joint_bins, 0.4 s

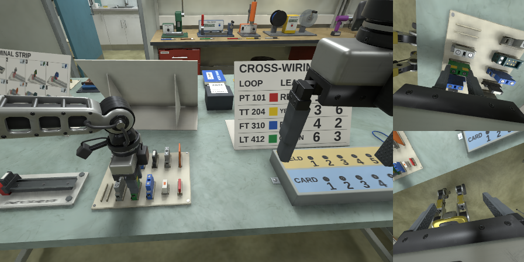R joints 100 42 -61 121 -62 115 -92, 305 -153 307, 0 0 -100, 0 -100 0, 110. L joints 93 42 -107 101 -91 75 -25, 444 184 51, 0 0 -100, 99 12 0, 37. Torso joints 429. Base. Camera 127 5 466, 80 5 -60, 6 -100 0

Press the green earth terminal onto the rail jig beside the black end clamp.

128 128 128 128 128 128 128 255 150 137 142 135 148 154 122 63 128 128 128 128
